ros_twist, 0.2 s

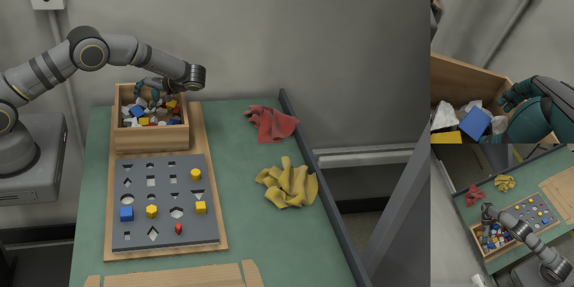R 409 237 88, -38 9 -92, -62 71 33, 46, tips 12 10 104, 18 68 105, 3 69 105. Base. Camera 421 -851 897, 15 72 -67, 99 -16 5

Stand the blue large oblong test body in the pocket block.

twist: {linear: {x: 0.000, y: 0.003, z: -0.001}, angular: {x: 0.01, y: 0.02, z: 0.01}}
gripper: {position: 0.046}
thumb: {thumb_x: 0.000, thumb_y: 0.000, thumb_z: 0.000}
index: {index_x: 0.000, index_y: 0.000, index_z: 0.000}
middle: {middle_x: 0.000, middle_y: 0.000, middle_z: 0.000}
cmd_vel: {linear: {x: 0.000, y: 0.000}, angular: {z: 0.00}}
